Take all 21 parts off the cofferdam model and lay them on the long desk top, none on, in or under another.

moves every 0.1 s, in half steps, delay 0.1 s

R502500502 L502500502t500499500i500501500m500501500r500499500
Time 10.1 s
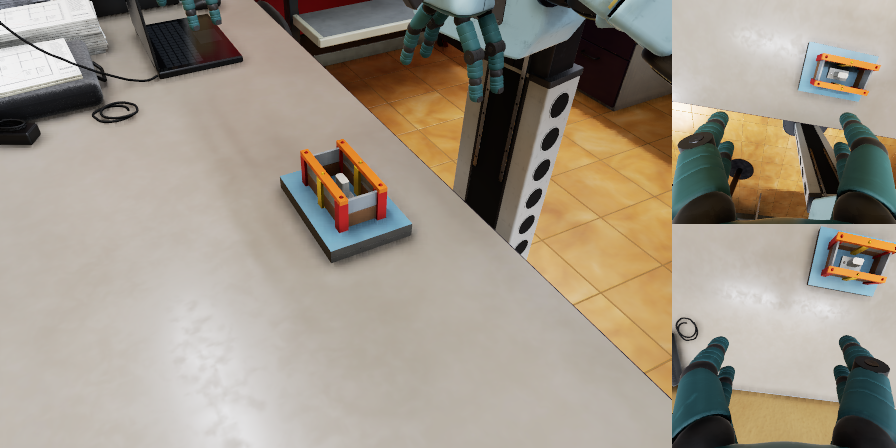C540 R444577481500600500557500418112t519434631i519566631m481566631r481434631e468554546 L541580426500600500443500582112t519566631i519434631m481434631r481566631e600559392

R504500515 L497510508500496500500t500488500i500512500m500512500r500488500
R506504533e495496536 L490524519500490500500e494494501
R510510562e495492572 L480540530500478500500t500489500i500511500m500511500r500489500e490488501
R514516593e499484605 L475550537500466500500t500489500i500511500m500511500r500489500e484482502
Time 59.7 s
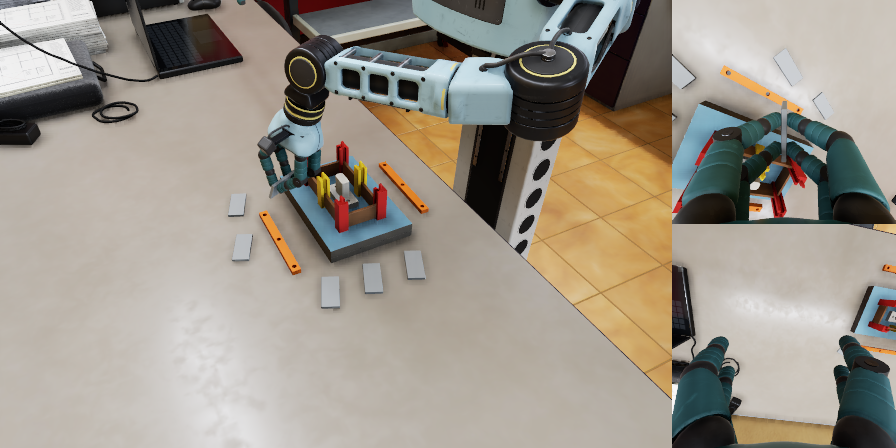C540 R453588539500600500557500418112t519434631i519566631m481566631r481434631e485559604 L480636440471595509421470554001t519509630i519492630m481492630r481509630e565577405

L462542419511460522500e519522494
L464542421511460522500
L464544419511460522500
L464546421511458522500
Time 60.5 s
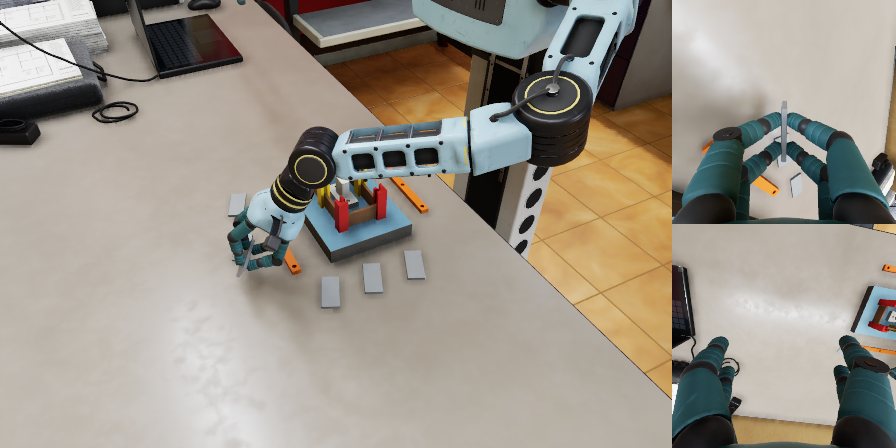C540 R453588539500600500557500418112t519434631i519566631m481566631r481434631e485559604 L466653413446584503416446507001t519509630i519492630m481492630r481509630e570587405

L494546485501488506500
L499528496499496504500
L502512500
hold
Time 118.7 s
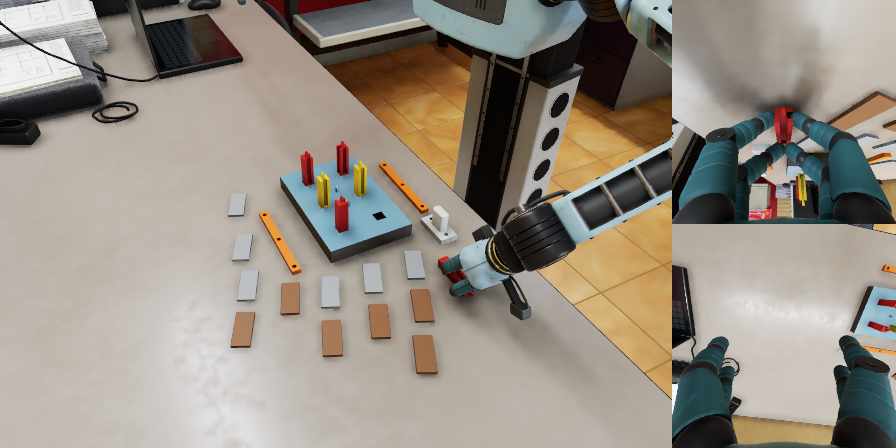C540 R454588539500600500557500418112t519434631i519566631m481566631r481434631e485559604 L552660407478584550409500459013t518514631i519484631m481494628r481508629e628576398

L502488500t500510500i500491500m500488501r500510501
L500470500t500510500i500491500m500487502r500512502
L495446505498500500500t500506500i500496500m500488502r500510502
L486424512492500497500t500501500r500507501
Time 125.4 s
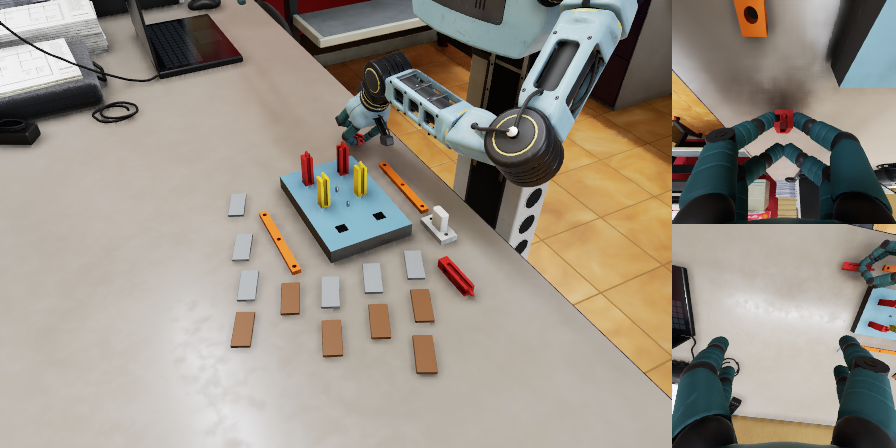C540 R454588539500600500557500418112t519434631i519566631m481566631r481434631e485559604 L514656509477584550409500459012t519514630i519486630m481494627r481506627e570608419

hold
hold
hold
hold
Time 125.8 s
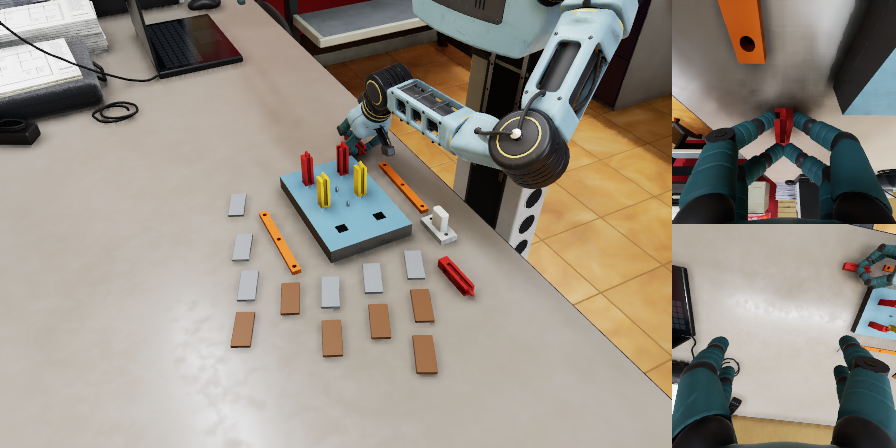C540 R453588540500600500557500418112t519434631i519566631m481566631r481434631e485559604 L514660508477584550409500459012t519514630i519486630m481494627r481506627e571608418

L502500500t500495498i500508497m500503499r500497499
Lt500501500i500501500m500499500r500499500
Lt500502500i500498500m500498500r500502500
L502494500t500504500i500496500m500496500r500504500
L502476500t500507500i500492500m500491501r500510501
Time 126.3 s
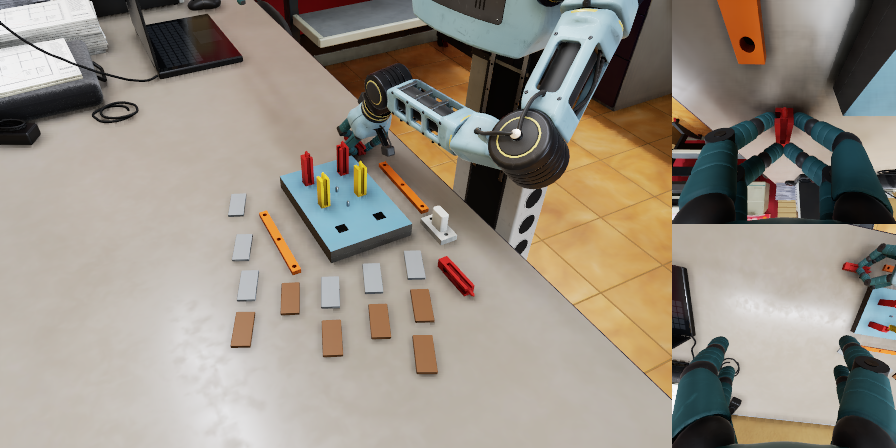C540 R453588540500600500557500418112t519434631i519566631m481566631r481434631e485559604 L514660508477584550409500459016t519516631i519484631m481492627r481507627e571608419

L502458498t500507500i500492500m500488502r500512502
L501436490494500497500i500495500m500489503r500511503
L503420478487500492500m500492502r500508502
L498412453475500489500m500495502r500505502
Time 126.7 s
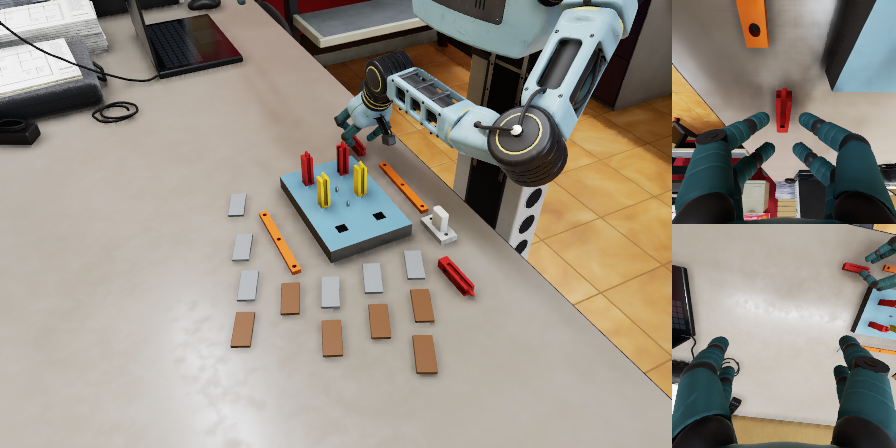C540 R454588540500600500557500418112t519434631i519566631m481566631r481434631e485559604 L514652507478585548409500459030t519523631i519477631m481481630r481519630e570606418

L495418431468500486500r500503501
L494430408462500483500m500498501
L493442398460500481500
L492456388460500481500
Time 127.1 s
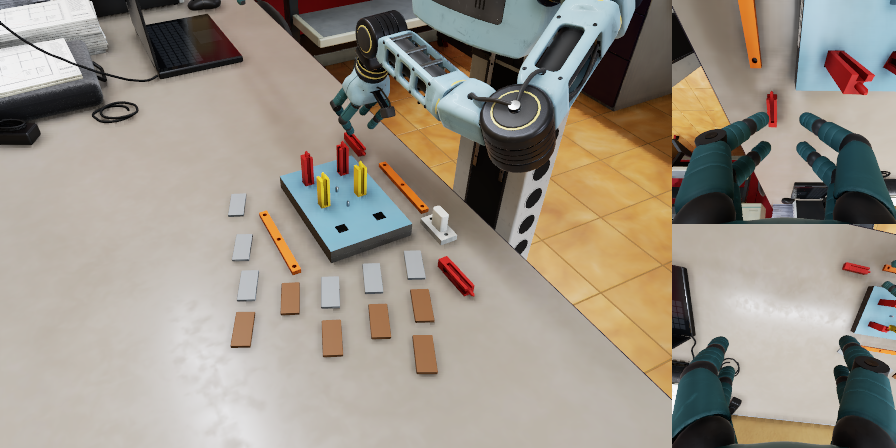C540 R453588540500600500557500418112t519434631i519566631m481566631r481434631e485559604 L513639494485594531409500458030t519524631i519477631m481477631r481522631e564597414

L492470386460500481500r500501500
L494486392464500483500
L494496404468500484500
L496504425475500489500
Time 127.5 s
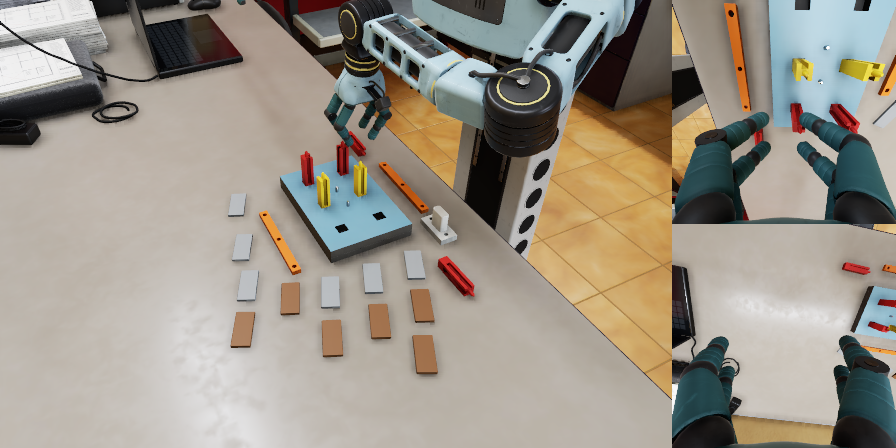C540 R453588540500600500557500418112t519434631i519566631m481566631r481434631e485559604 L512634475495599510409500458030t519524631i519477631m481477631r481523631e562587410

L497506443483500492500
L500506466
hold
hold
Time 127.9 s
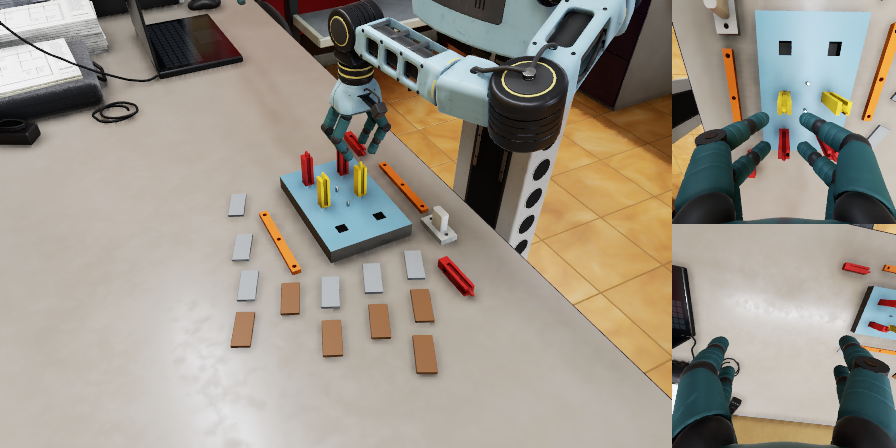C540 R453588540500600500557500418112t519434631i519566631m481566631r481434631e485559604 L511635465500600501409501458030t519524631i519477631m481477631r481523631e563584409

hold
hold
L502524500t500489500i500511500m500510500r500489500
L504548501t500498500i500504500m500505499r500496500
L504554501t500497500m500504500r500497500
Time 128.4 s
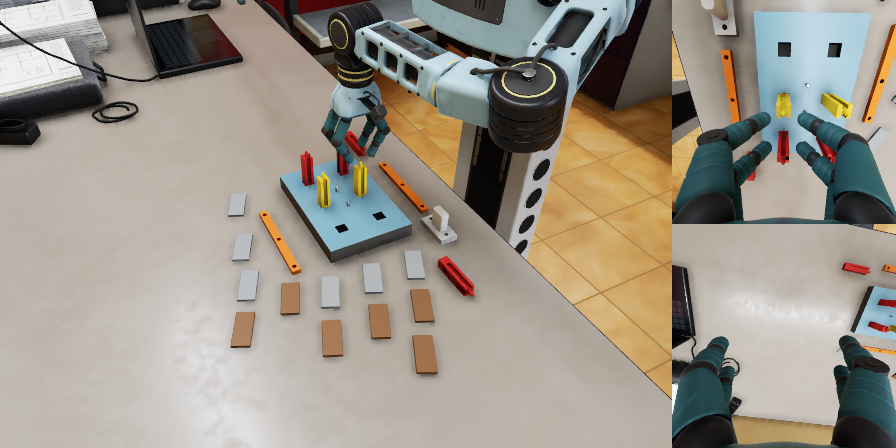C540 R453588540500600500557500418112t519434631i519566631m481566631r481434631e485559604 L511638465500600500409500458022t519519631i519481631m481481631r481519631e563585409

L504538501500500502500t500496500i500504500m500505500r500495500
L504520501t500496500r500495500
Lt500496500
Lt500499499i500501499m500502499r500498499
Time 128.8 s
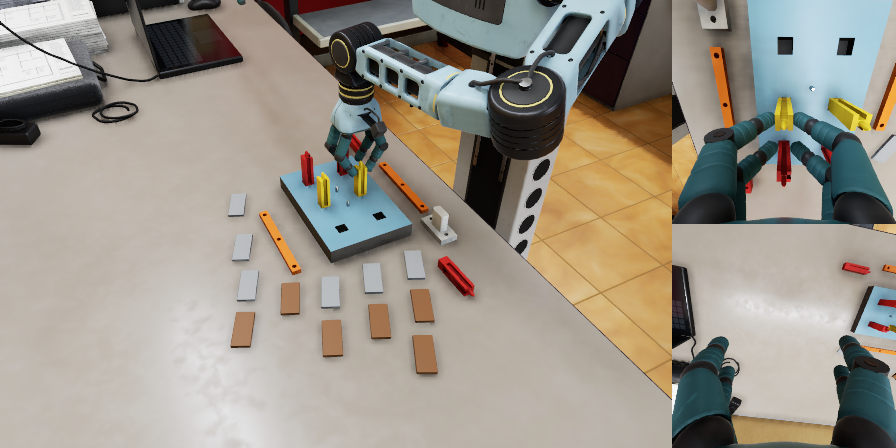C540 R453588540500600500557500418112t519434631i519566631m481566631r481434631e485559604 L511644465500600500409500458016t519516631i519484631m481486631r481514631e564588409

Lt500495498i500507497m500507497r500493497
Lt500491496i500513494m500513494r500488494
L502498500t500490496i500515494m500513494r500487494
L502484500i500515494
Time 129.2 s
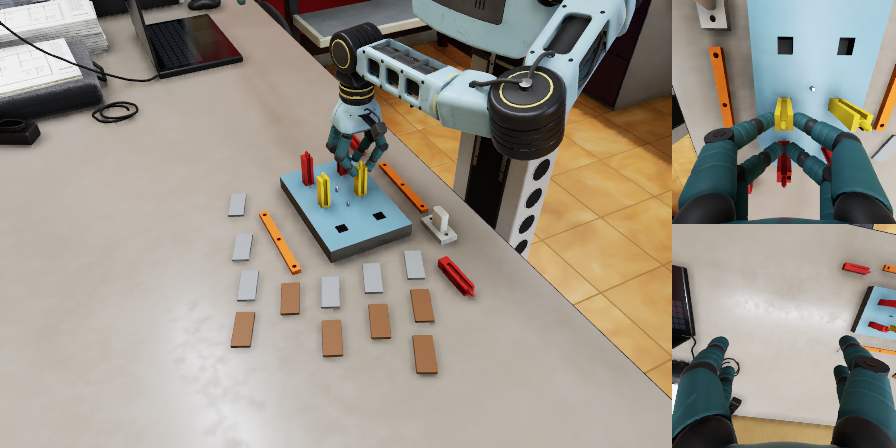C540 R453588540500600500557500418112t519434631i519566631m481566631r481434631e485559604 L511644465500600500409500458013t519515630i519485630m481494628r481507628e564588409

L502466500t500491497r500493497
L502434498
L502408498e487456492
L502388500
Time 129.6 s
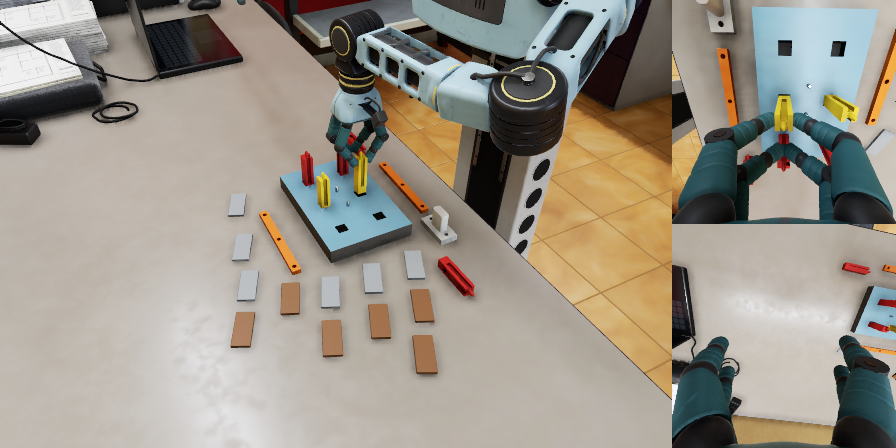C540 R453588540500600500557500418112t519434631i519566631m481566631r481434631e485559604 L511637465499600500409500458013t519514630i519485630m481494628r481506627e563586409

L499386504
L493402521504500501500
L481426542510502503500
L467462570517500506500
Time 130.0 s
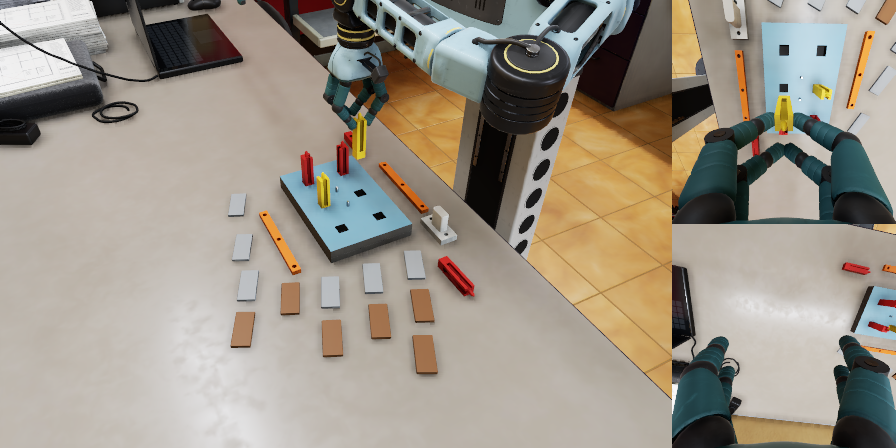C540 R454588540500600500557500418112t519434631i519566631m481566631r481434631e485559604 L510619467499600501409499458013t519514630i519485630m481494628r481506627e560577408

L456490593523500509500
L450512607525500511500
L447522612527500513500
L447526612528500514500
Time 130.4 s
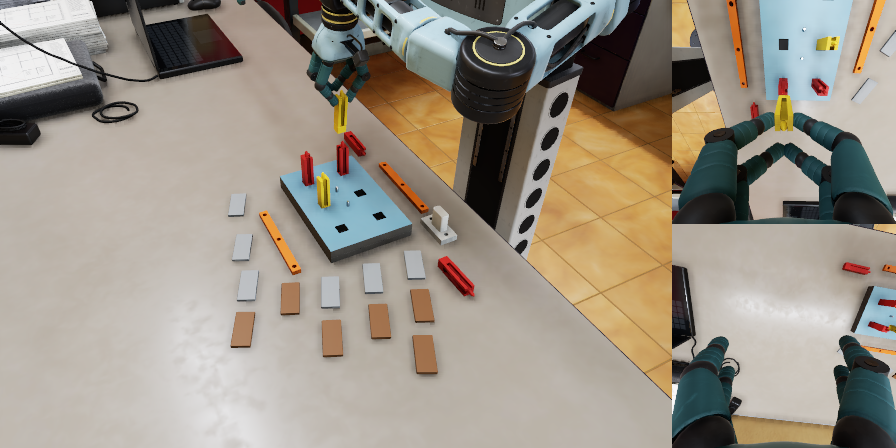C540 R453588540500600500557500418112t519434631i519566631m481566631r481434631e485559604 L502617483494599514409501458013t519514630i519485630m481494628r481506627e552578416

L449528612528500514500
L449530612528500516500
L450536609528500516500
L453550603528500516500
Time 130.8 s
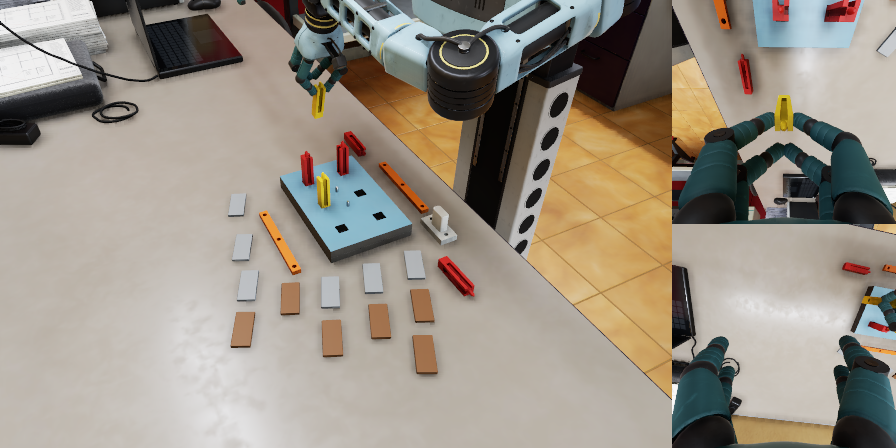C540 R453588540500600500557500418112t519434631i519566631m481566631r481434631e485559604 L492622504487595530409501459013t519514630i519485630m481494628r481506627e546583426

L458568589528500516500
L469590567528498516500
L482602544525498513500
L493598519519498510500
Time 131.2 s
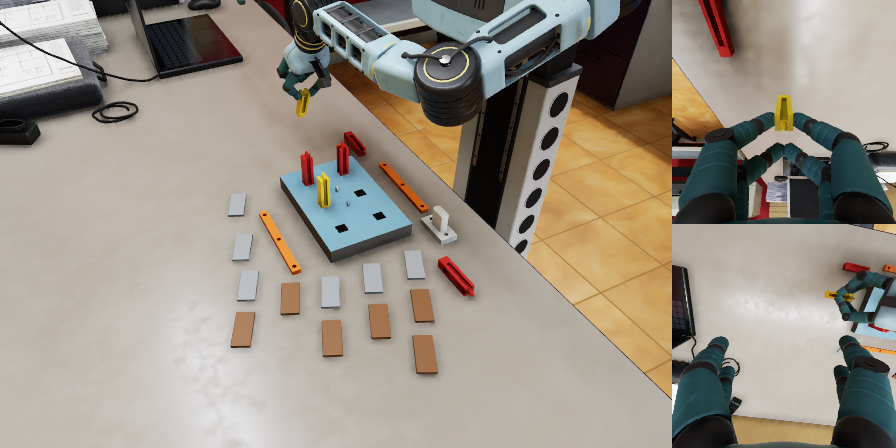C540 R453588540500600500557500418112t519434631i519566631m481566631r481434631e485559604 L484634519481587544409501459013t519514630i519485630m481494628r481506627e544591436

L502584500
L513568479
L519556464
L521552458
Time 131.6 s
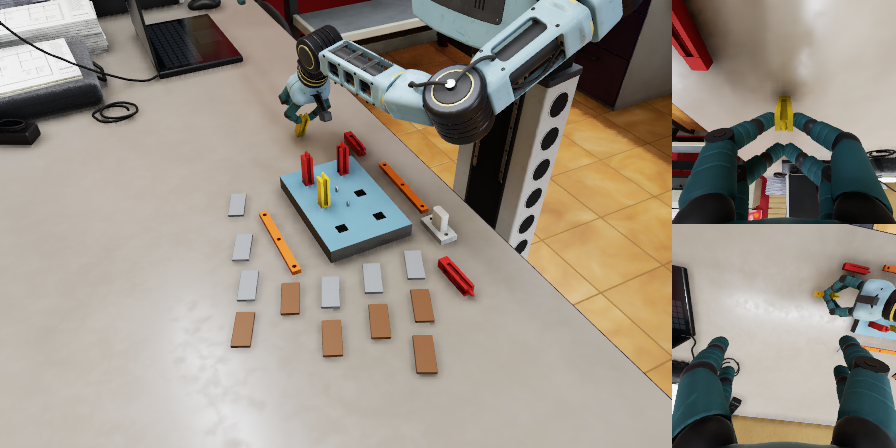C540 R453588540500600500557500418112t519434631i519566631m481566631r481434631e485559604 L485649519477584550409500458013t519514630i519485630m481494628r481506627e549600436

L519554462
L515548474
L510540485
L507524493
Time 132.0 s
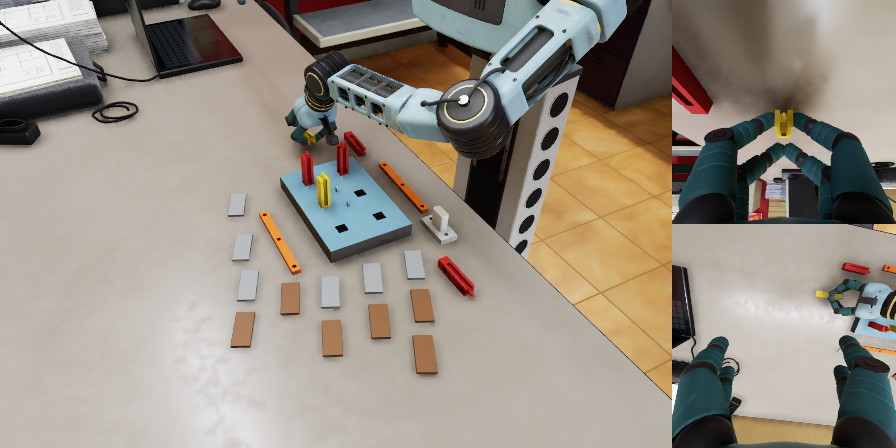C540 R453588539500600500557500418112t519434631i519566631m481566631r481434631e485559604 L487658513477584550409500458013t518514630i519485630m481494628r481506627e554603432

hold
L502502498
hold
hold
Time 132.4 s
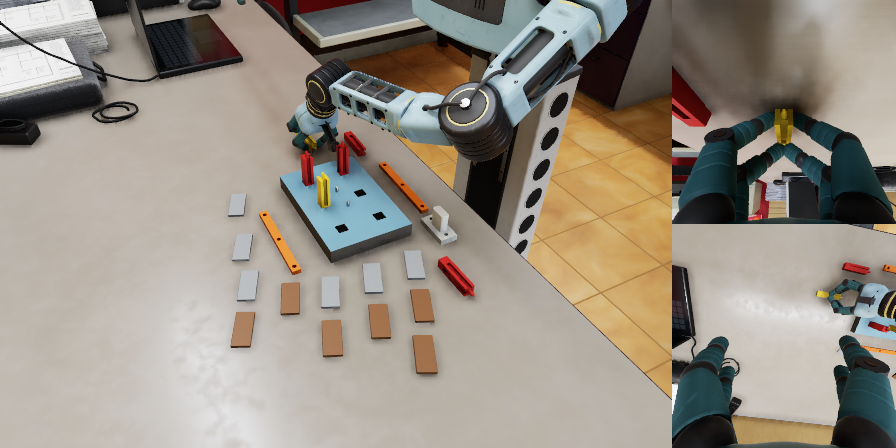C540 R453588540500600500557500418112t519434631i519566631m481566631r481434631e485559604 L488660512477584550409500458013t518514630i519485630m481494628r481506627e555604432

L502500500t500493498i500511496m500505498r500495498
Lt500498499i500504499m500502499r500498499
L502498500t500501500i500499500m500499500r500501500
L502492498t500503500i500497500m500497500r500503500
L502476498t500505500i500495500m500495500r500505500
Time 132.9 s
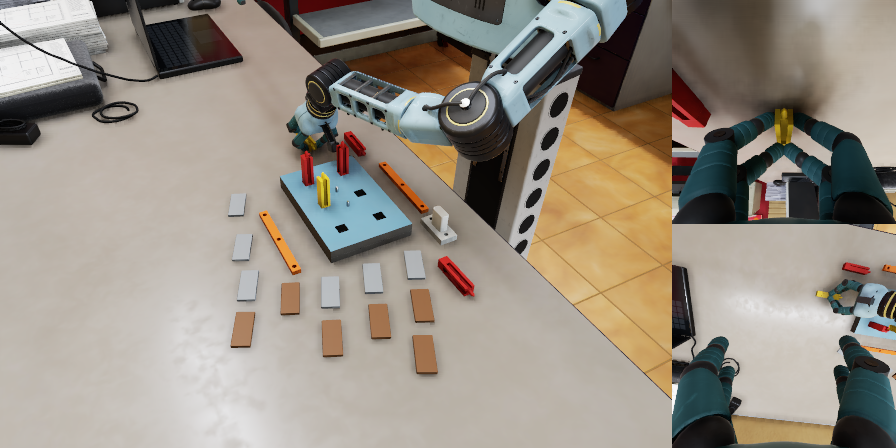C540 R453588540500600500557500418112t519434631i519566631m481566631r481434631e485559604 L488660512477584550409500458015t518515630i519484630m481493628r481507628e555604432

L502458496t500508500i500492500m500488502r500511502
L503436490494500497500t500506501i500495501m500487503r500512503
L505422476489502495500r500510503
L509416449481502492500m500493502r500507502
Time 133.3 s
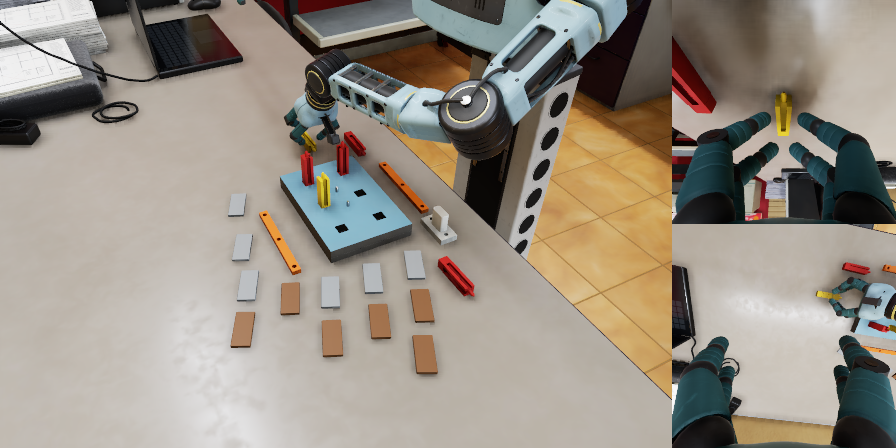C540 R453588540500600500557500418112t519434631i519566631m481566631r481434631e485559604 L488654512477584549409500458028t518522631i519478631m481484629r481516629e554602430

L510422423475500489500
L513434401470500486500
L514446391468500484500
L515456385466500484500m500499500r500501500
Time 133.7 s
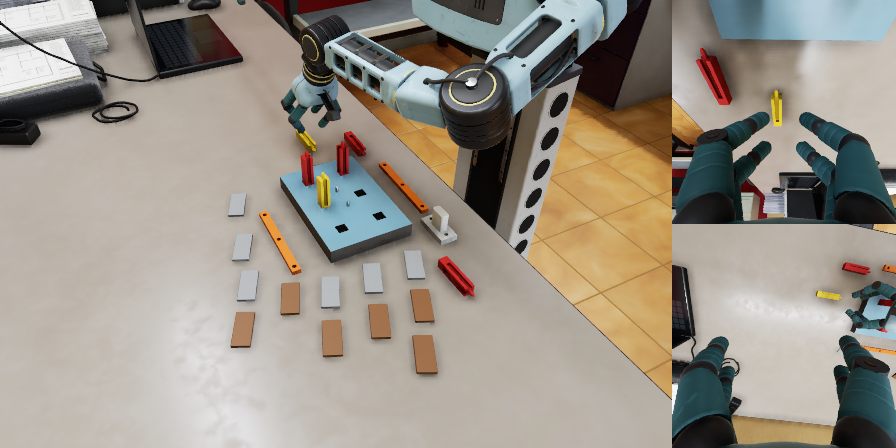C540 R453588540500600500557500418112t519434631i519566631m481566631r481434631e485559604 L489641500482591537409499458030t518524631i519477631m481478631r481522631e552593424

L515464383466500484500
L515476381466502484500
L515488383468502484500
L516498389470500486500
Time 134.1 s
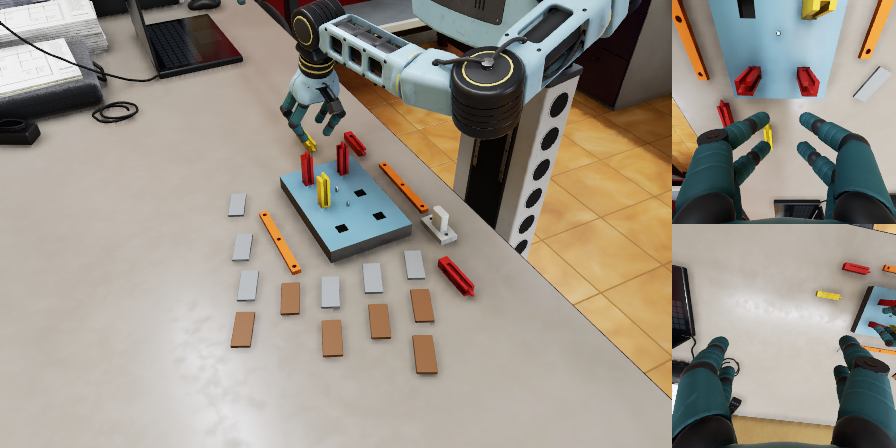C540 R453588540500600500557500418112t519434631i519566631m481566631r481434631e485559604 L491634479491598519409499458030t518524631i519477631m481477631r481523631e553584418

L514506403473500487500
L512508423479500491500
L509508443487500494500
L507504465
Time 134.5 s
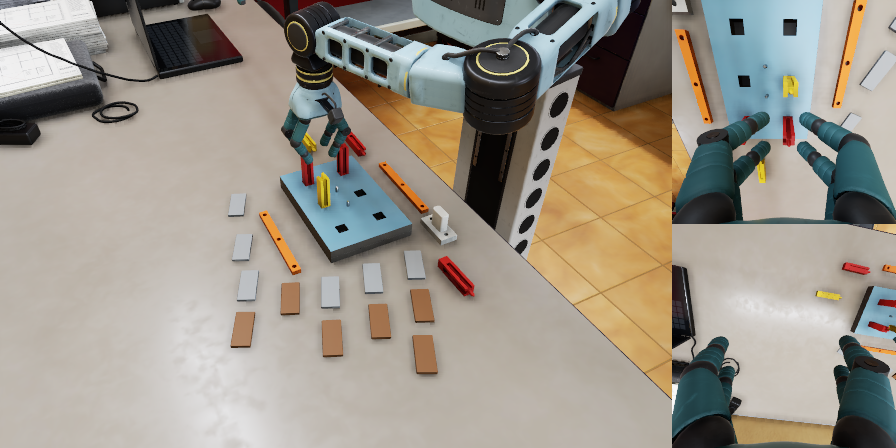C540 R453588539500600500557500418112t519434631i519566631m481566631r481434631e485559604 L494635462499600503409500459030t518524631i519477631m481477631r481523631e555580413

hold
hold
hold
hold
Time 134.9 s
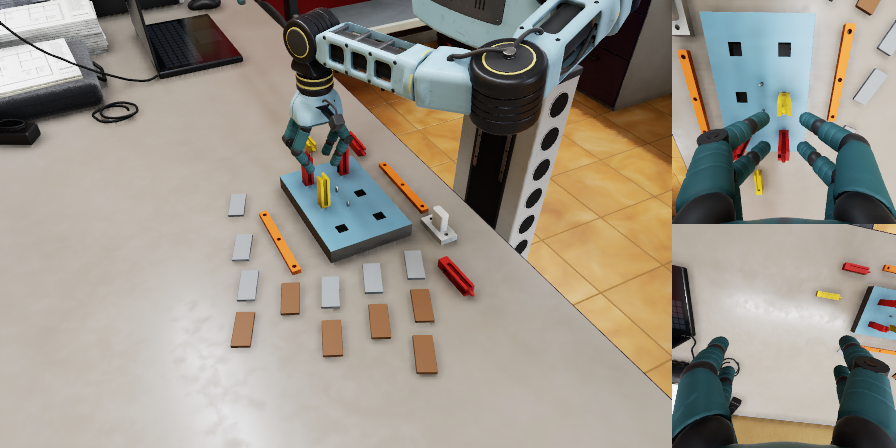C540 R453588540500600500557500418112t519434631i519566631m481566631r481434631e485559604 L494635457500600500409500458030t518524631i519477631m481477631r481523631e557580412

L502526500t500489500i500506500m500506500r500490500
L502548500
L502554500t500494500i500506500r500495500
L502540500500500500500t500497500i500506500m500506500r500495500
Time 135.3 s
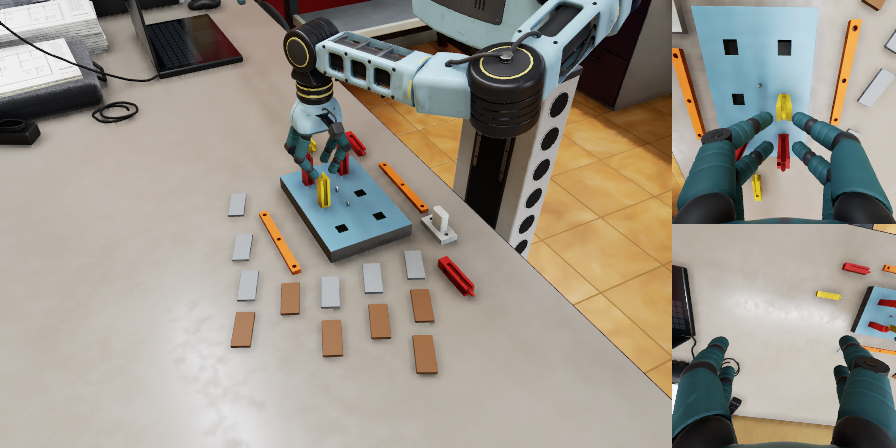C540 R453588540500600500557500418112t519434631i519566631m481566631r481434631e485559604 L494641457500600500409500458017t518515631i519482631m481481631r481516631e557581413

Li500501500m500503500r500499500
L504508501t500494498i500506498m500506498r500493498
Lt500490496i500512495m500511495r500488495
Lt500488495i500516493m500514494r500485493
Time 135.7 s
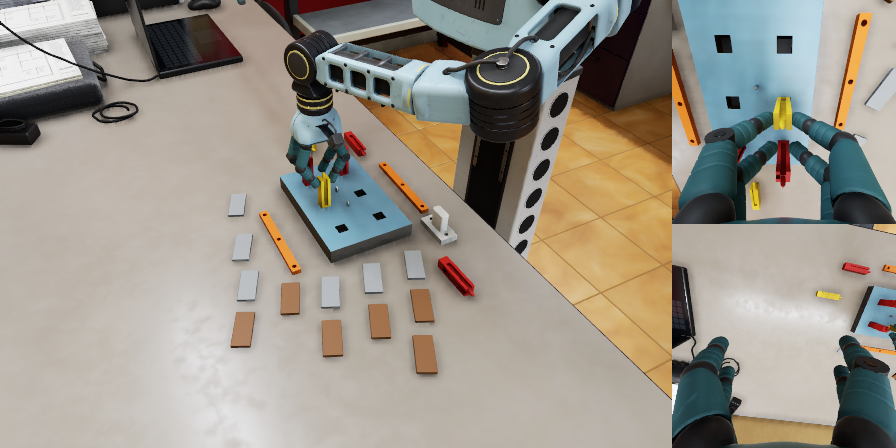C540 R453588540500600500557500418112t519434631i519566631m481566631r481434631e485559604 L494644457500600500409500458014t518514631i519483631m481486631r481512631e557583413

Li500516493
L502498498t500489496i500517493
L502484498r500493497
L502466500
L502434500
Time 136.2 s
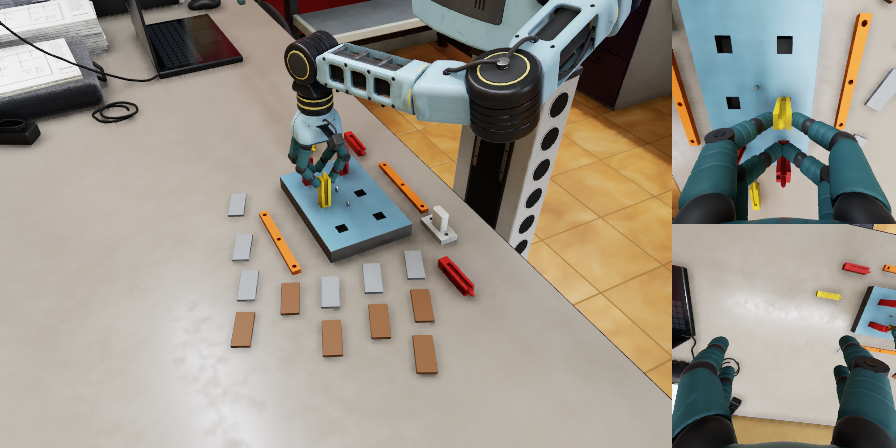C540 R453588540500600500557500418112t519434631i519566631m481566631r481434631e485559604 L494644457500600500409500458012t518513631i519484631m481493628r481505627e557583413

L502406500
L502388498
L502384502t500490496i500515494m500505498r500495498
L493402521504500501500
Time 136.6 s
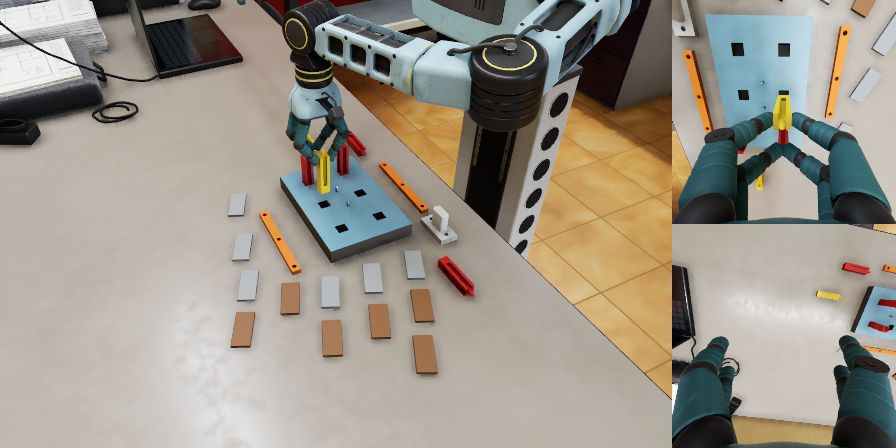C540 R453588540500600500557500418112t519434631i519566631m481566631r481434631e485559604 L494630457500600500409500458012t518513631i519484631m481493628r481505628e556577412

L484426546510500503500
L470462575515500506500
L461490598521500509500
L458512610525500511500
